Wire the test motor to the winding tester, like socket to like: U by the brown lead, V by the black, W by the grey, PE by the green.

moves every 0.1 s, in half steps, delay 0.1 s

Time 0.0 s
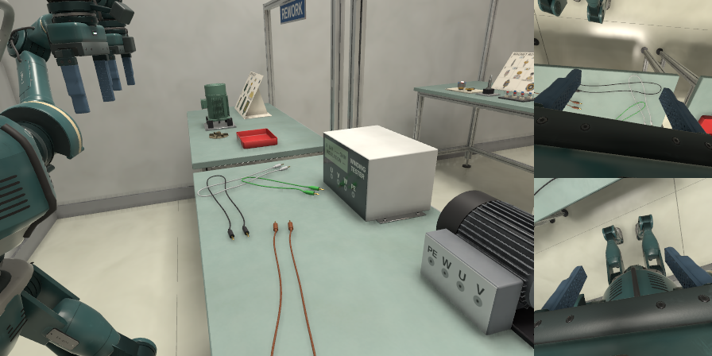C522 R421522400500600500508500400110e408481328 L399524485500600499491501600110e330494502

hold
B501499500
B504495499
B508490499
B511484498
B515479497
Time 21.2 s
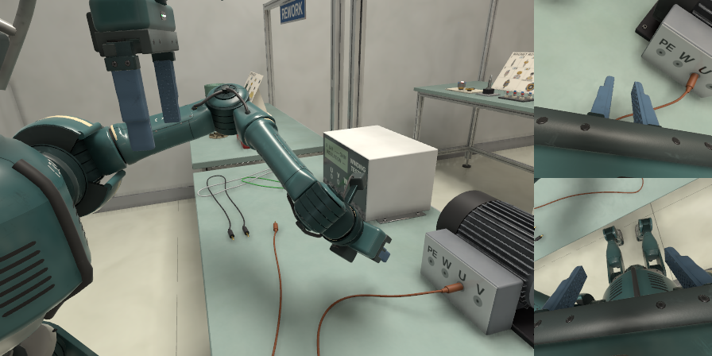C522 R467522342500600500503500400110e450482271 L540599391555570546565499424026e475531426

L424512592501460502500
L425514590501462502500
L424514592499462502500e469500553
L424514592499460502500
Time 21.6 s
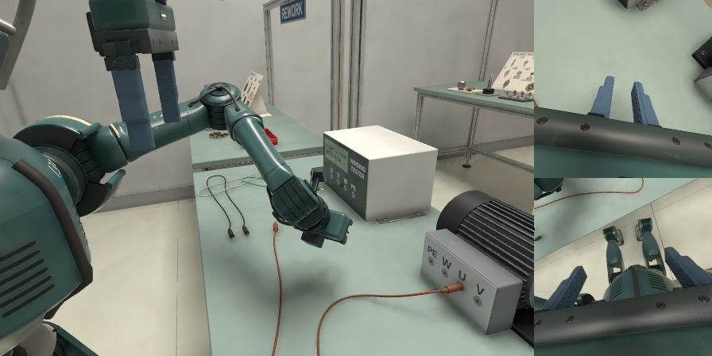C522 R467522342500600500503500400110e450482271 L526601408542571557581499442026e470531435

L425512590502460501500
L423512588502462501500
L424514586501462502500
L426514584499462502500
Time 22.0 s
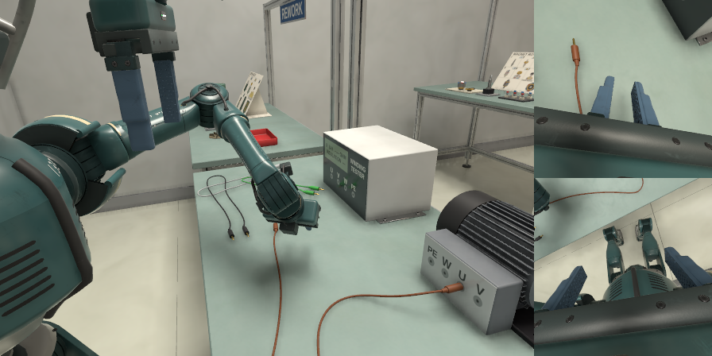C522 R467522342500600500503500400110e450482271 L510603427524571567594499467026e462532448

L434520578499462502500e455508545
L450526562500466500500
L466528544502472501500
L482526526501480502500
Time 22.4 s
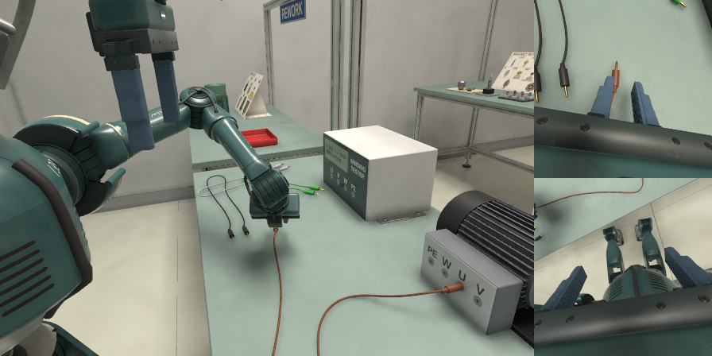C522 R467522342500600500503500400110e450482271 L497608442506571570600499493026e452535457

L494520513500488500500
hold
hold
hold
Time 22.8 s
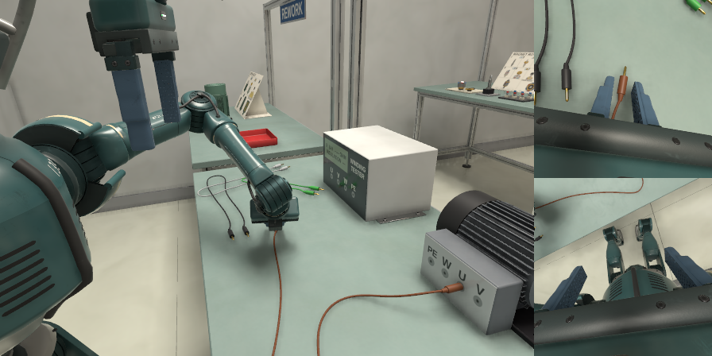C522 R467522342500600500503500400110e450482271 L496611445500571571600500500026e452537457

hold
hold
L502500499
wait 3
L499502502
L501504504
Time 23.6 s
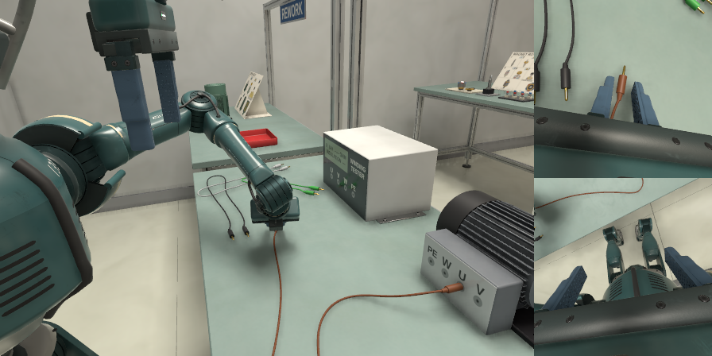C522 R467522342500600500503500400110e450482271 L496611444500571571600500500026e452537457

L500508506501498502500
L500510506
L500508506500500500494
L498508506500500500500
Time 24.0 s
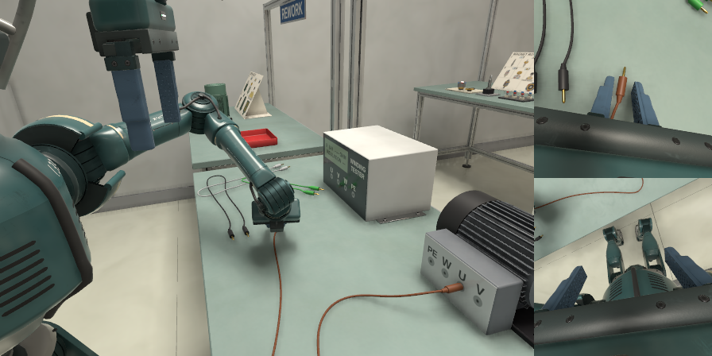C522 R467522342500600500503500400110e450482271 L496613446499571571600500501024e452538457

L498508506
L501510504
L500508500
L500508500
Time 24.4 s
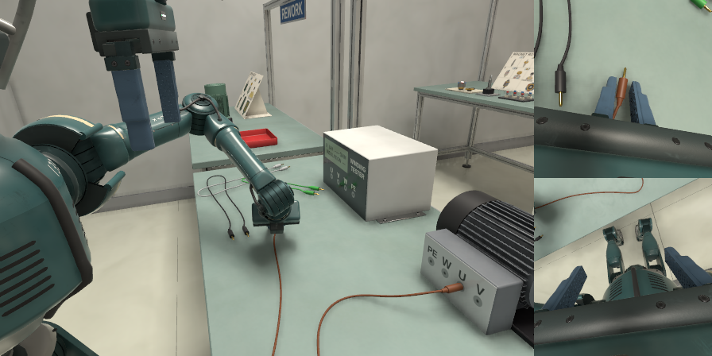C522 R467522342500600500503500400110e450482271 L496615447499570571600501501020e453539457

L500506500
L500500500
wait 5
L500500500500500500480
hold
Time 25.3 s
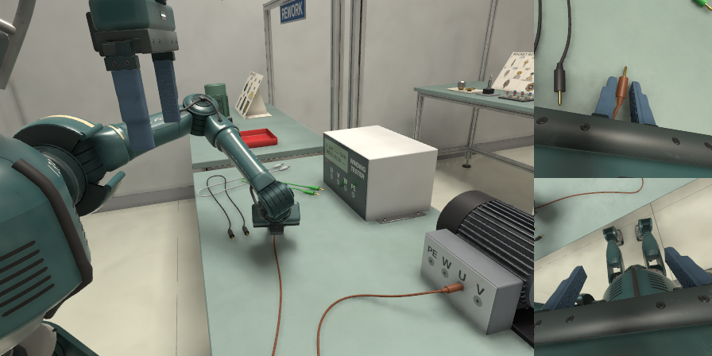C522 R467522342500600500503500400110e450482271 L496615447499570571600501501019e453539457

hold
hold
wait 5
L498500501
hold
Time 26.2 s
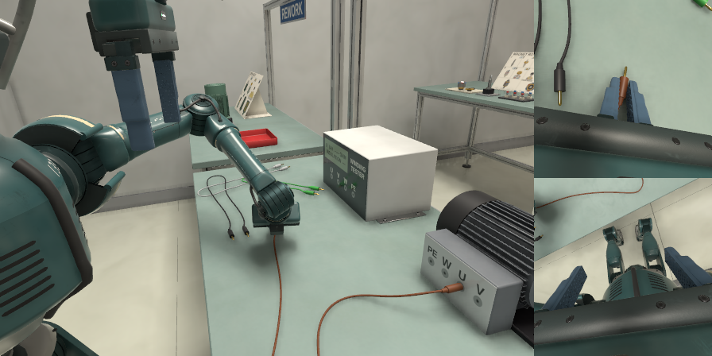C522 R467522342500600500503500400110e450482271 L496615447499570571600501501012e453539457

hold
L500498500
L502490501500502500500
L503478503500504500500
L507460512501512498500
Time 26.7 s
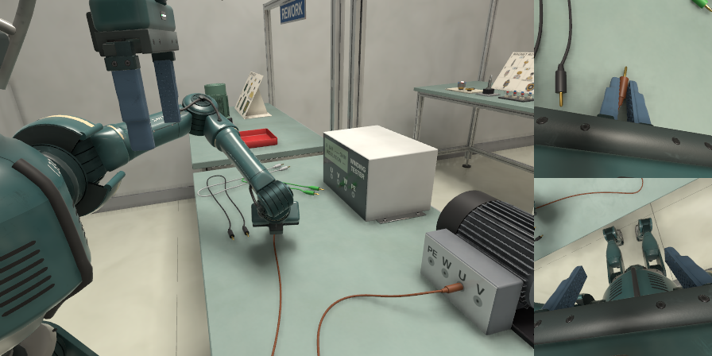C522 R467522342500600500503500400110e450482271 L496614447500570571600501500012e452538458

L514450523501520498500
L520456537500528500500
L525466549500534500500
L526480558500538500500e429518541
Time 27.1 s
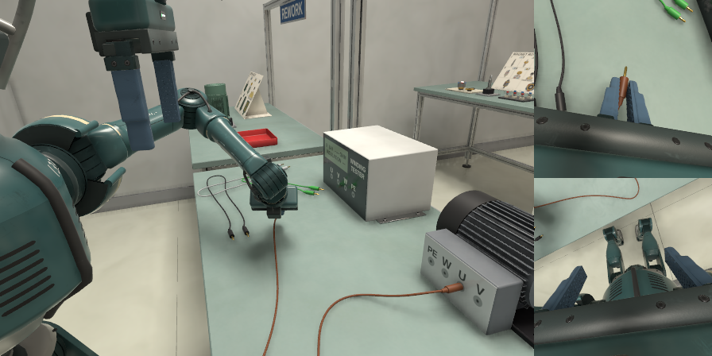C522 R467522342500600500503500400110e450482271 L499605453512570570599500483012e441535464

L530490561500538500500e428534539
L529496563501540498500
L529496563501540498500
L528496561501538498500
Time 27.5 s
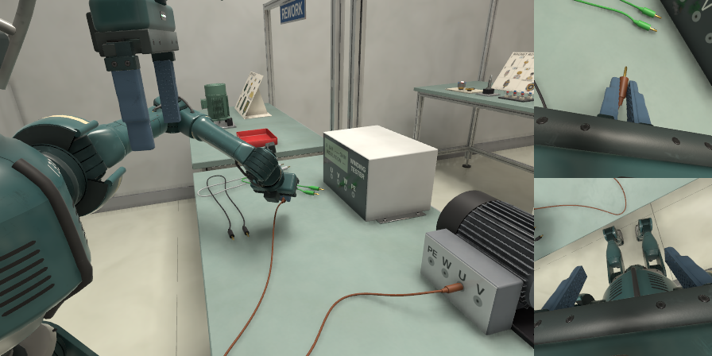C522 R467522342500600500503500400110e450482271 L505602466531570564590500456012e426541471

L528496561500538500500
L528496561500540500500
L528494561500540500500
L528496559498540499500
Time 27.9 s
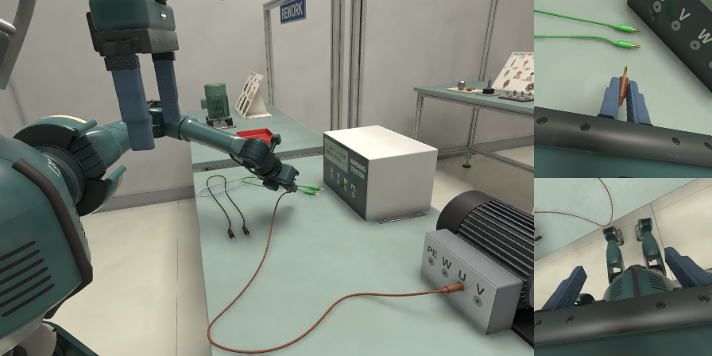C522 R467522342500600500503500400110e450482271 L511601479548571552573501432012e414545474

L527496556498538499500
L527496556501538498500
L527498554501540498500
L533504550500540500500
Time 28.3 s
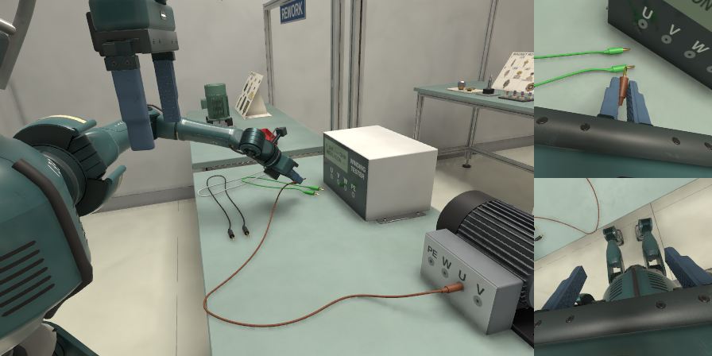C522 R467522342500600500503500400110e450482271 L518601491561571536551500414012e409546474

L542510542500536500500
L549516532501530498500
L548518521501522498500
L536512513502514501500
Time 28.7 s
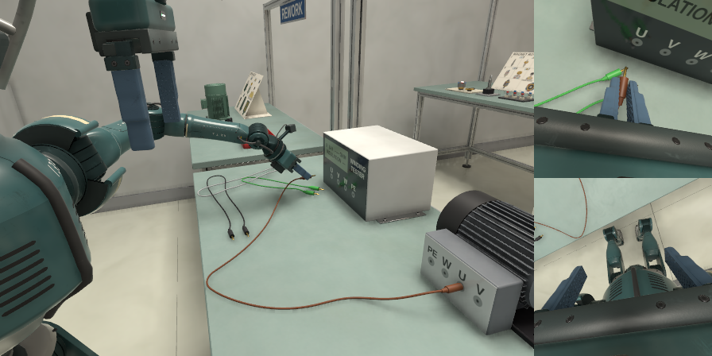C522 R467522342500600500503500400110e450482271 L525603499568571521530499405012e416545473

L522506504
L510502501500502500500
hold
hold
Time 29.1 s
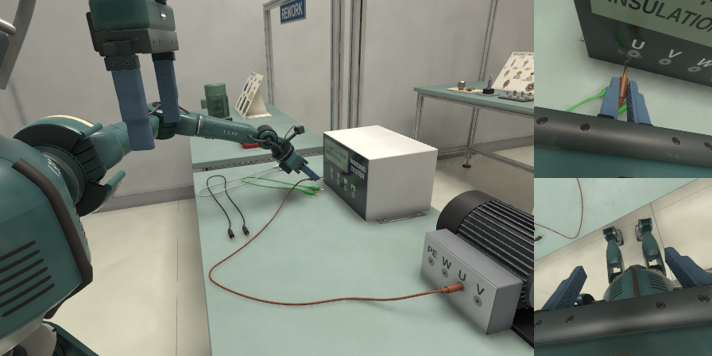C522 R467522342500600500503500400110e450482271 L531605501569570517524500403012e423545472

hold
L502500499
L507500498
L511500497500502500500
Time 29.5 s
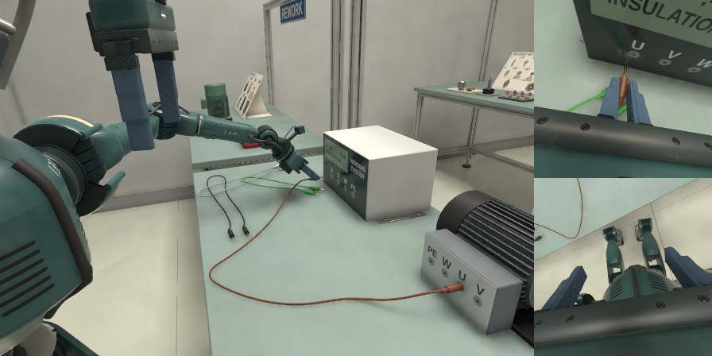C522 R467522342500600500503500400110e450482271 L532605501569571517524500403012e423545472

L511500499
L509500498
L509500498
L511498499
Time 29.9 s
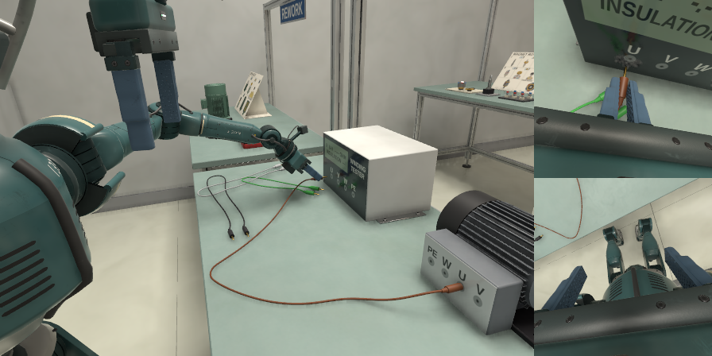C522 R467522342500600500503500400110e450482271 L534605500569571516523500403012e426544471

L511498499500502500500
L511498499
L511500499
L512500502
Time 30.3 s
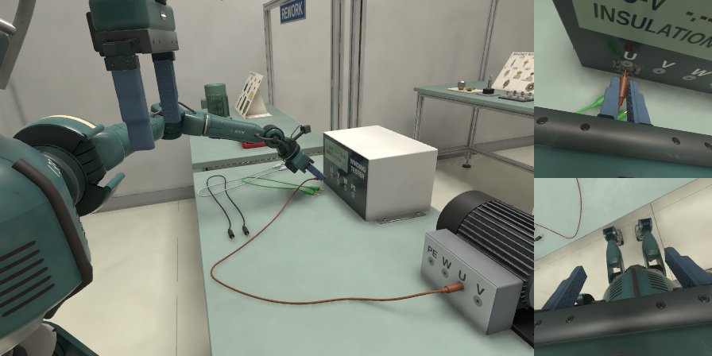C522 R467522342500600500503500400110e450482271 L536604500569571516522500403012e428545471

L510500501
L510500503
L510500501
L512500502
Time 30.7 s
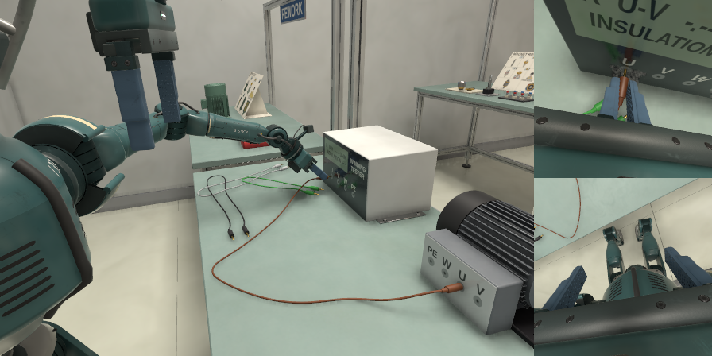C522 R467522342500600500503500400110e450482271 L538604501569571516522500403012e431545470

L512500502
L514500502
L514500502
L514498502
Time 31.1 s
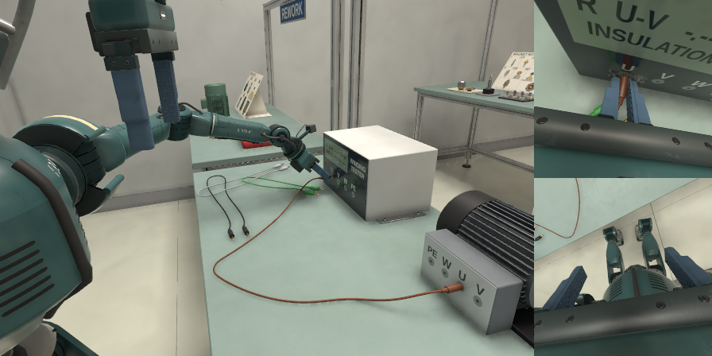C522 R467522342500600500503500400110e450482271 L540604501569571516522500403012e433545469

L516500503501500498500
L520500504
L522500504
hold
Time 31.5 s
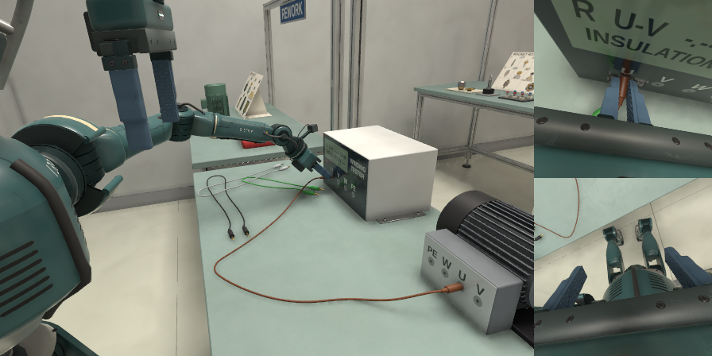C522 R466521342500600500503500400110e450482271 L541605502568572515522500402012e435546468

L510498501
L508498500
L504498499
L501498498
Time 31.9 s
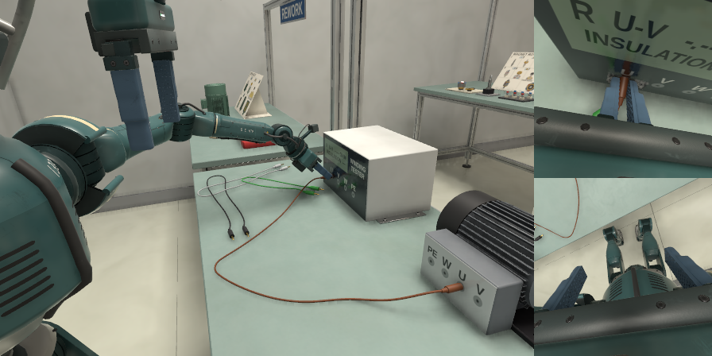C522 R467522342500600500503500400110e450482271 L541605502568571516522500403012e435546468

L499498498
L497498497
hold
hold
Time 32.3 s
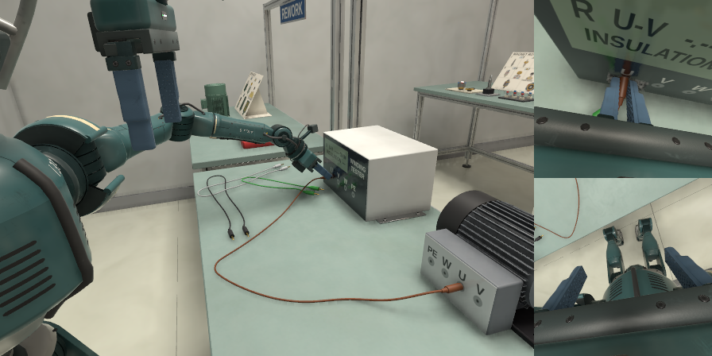C522 R467522342500600500503500400110e450482271 L541605501569570516523500403012e434545469

L498498499500500500500
hold
L498498499
hold
L500498500
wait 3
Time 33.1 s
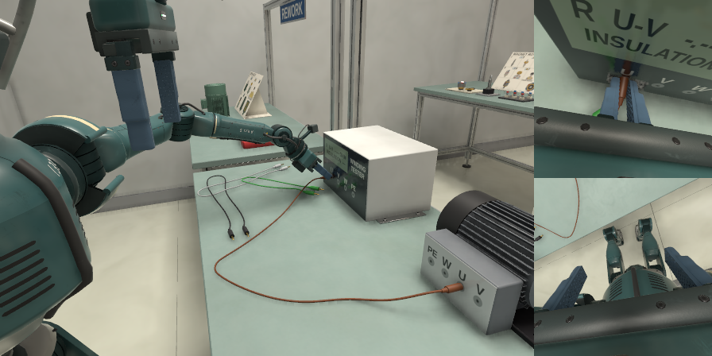C522 R467522342500600500503500400110e450482271 L541605501569571516523500403012e434545468

L500500500500500500510
hold
L498500499
hold
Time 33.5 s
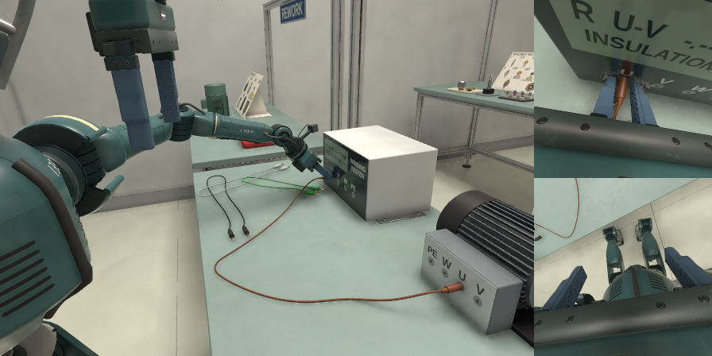C522 R467522342500600500503500400110e450482271 L541604501569571516523500403022e434545468

L500500500500500500504
L494496498
L487490496500502500500
L473478492500506500500
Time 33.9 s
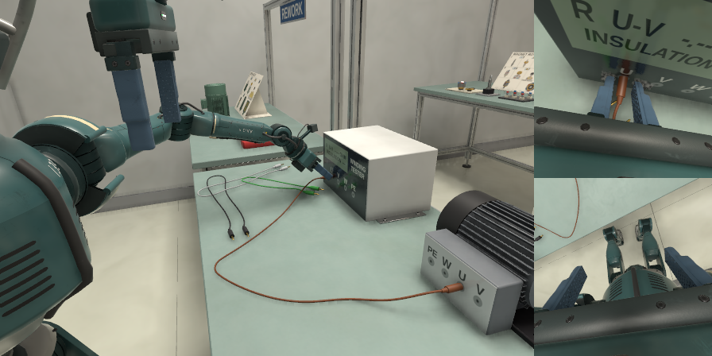C522 R467522342500600500503500400110e450482271 L540603501569571516522500402026e432545469

L458468485500512500500
L447468476500520500500
L441478466498530499500
L442490457498536499500
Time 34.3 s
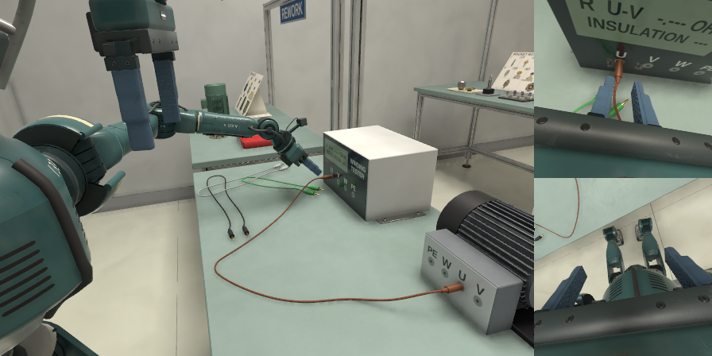C522 R467522342500600500503500400110e450482271 L531598497570571508511500401026e422544472

L442502451500538500500
L443508445500538500500
L443510445498538499500
L445510446498540499500
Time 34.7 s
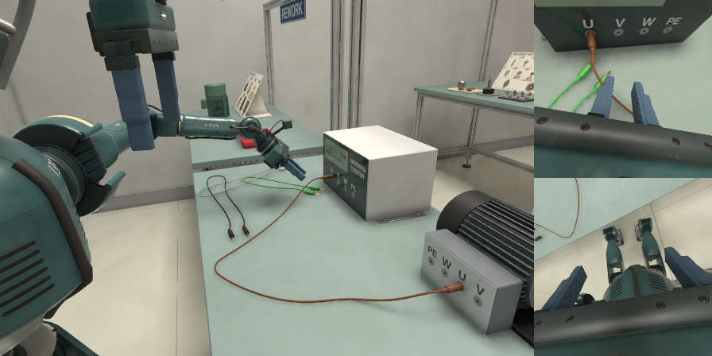C522 R467522342500600500503500400110e450482271 L518598486570571489484500401026e408547474

L445510446500540500500
L443510445500538500500
L442510445500538500500
L441510447500538500500
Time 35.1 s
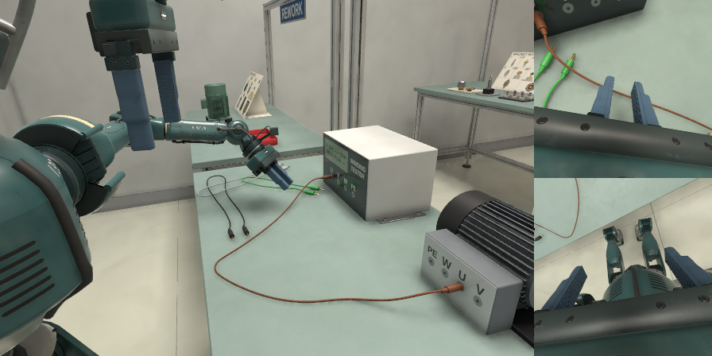C522 R467522342500600500503500400110e450482271 L506600475564571470457500410026e399549474

L441510447498538499500e470514495
L442510449498538501500e470514495
L442510449499538502500e478514496
L440512448500538500500e478510496
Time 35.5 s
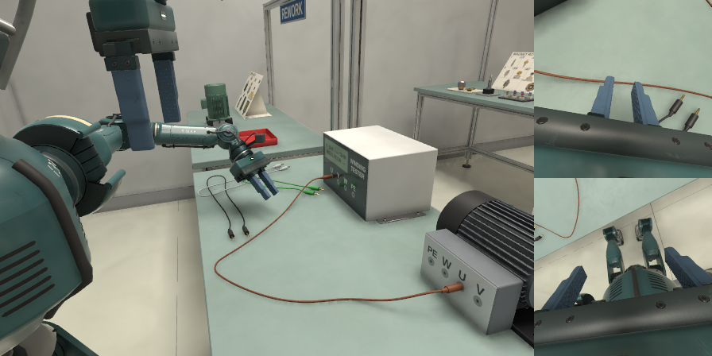C522 R467522342500600500503500400110e450482271 L493602464553571453433500425026e392551473

L440510448500538500500
L442512451500538500500
L446514452500538500500
L455520457499536502500
